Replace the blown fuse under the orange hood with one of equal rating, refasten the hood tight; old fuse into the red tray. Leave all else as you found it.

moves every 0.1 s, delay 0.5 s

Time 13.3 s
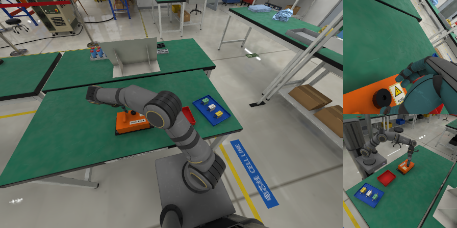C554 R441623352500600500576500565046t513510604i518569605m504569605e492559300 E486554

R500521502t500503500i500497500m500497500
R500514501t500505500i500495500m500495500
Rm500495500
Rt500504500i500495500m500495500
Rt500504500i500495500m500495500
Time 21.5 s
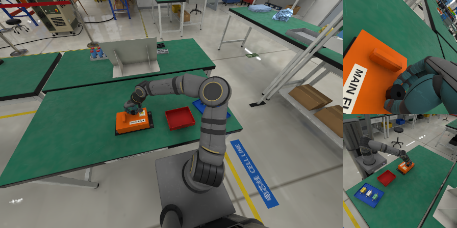C554 R441632351502600501400502495024t514521604i517557604m503559604e535569325 E486554

R500499500500497500500t500499500i500501500m500502500e496507502
R500500500500508500500t499499500i500502500m500502500e508500501
R500499500500529500500t499498500i500502500m500503500
R500499500500550500500t498494499i500506500m500505500
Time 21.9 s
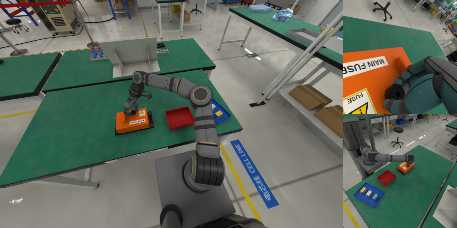C554 R442632351500600501433501426024t515521604i517558605m503559604e522584332 E486554

R501499499500564501500t498494499i500505500m500504500
R500500499499569501500t498496500
R500501499499570501500t499499500
R500502500500568501500m500501501
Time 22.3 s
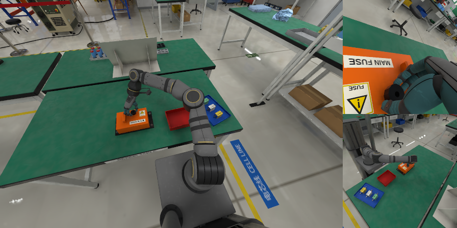C554 R441632351500600500436500423029t515518605i517560605m503560605e524584333 E486554

R500501500500563501500
R500499501501558501500
R500496502501555501500
R501495503501554501500e458483452
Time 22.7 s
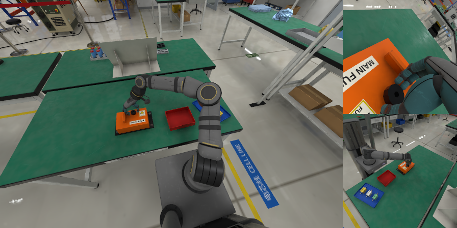C554 R441632351501600500401501487039t513513604i517565605m503565605e535566323 E486554

R500495503501555501500e467495471
R500495504502560501500
R499496503502565500500
R500497503502569499500
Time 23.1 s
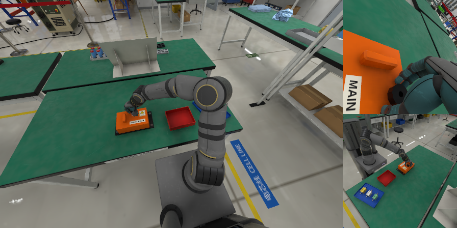C554 R441633351501600499414502551039t513513604i517565605m503565605e524549306 E486554

R500498502501570499500
R501499501501571499500
R501500500501567499500
R501500499501547499500
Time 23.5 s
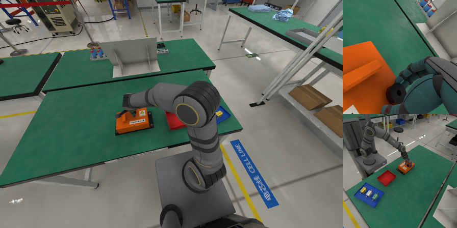C554 R441632352500600498472502596039t513513604i517565605m503565605e508547293 E486554

R501500499500524499500
hold
hold
hold
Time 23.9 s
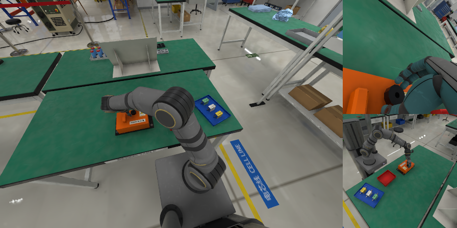C554 R441631353499600499543501590039t513513604i517565605m503565605e498553297 E486554

R501500500500499499500t500503501i500498501m500497500
R501500501500498500500t500508501i500492501m500491500
R501500501500497500500t500512500i500489500m500487500
R501499501500493500500t500509500m500491500
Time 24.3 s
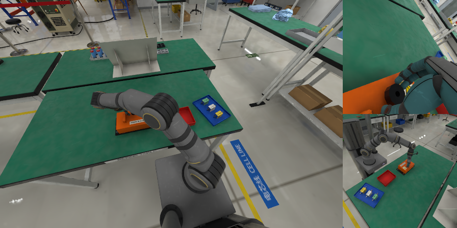C554 R441632352500600500576500565039t513513604i517565605m503565606e490561300 E486554

R500499500500475500500t500508498i500495498m500498498
R500499500500454500500t501518495i500490497m501496497
R500499499500438500500t502527490i499484495m501492496
R501498499500432500500i499484495
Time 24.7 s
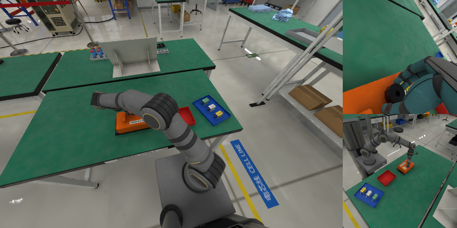C554 R441632352500600500575500566027t513519605i518559606m503559606e490560300 E486554

R501498499500431500500t502527490i499483494m501489496
R501498499500431500500
R501499499499436500500
R501499499499441501500e534496515
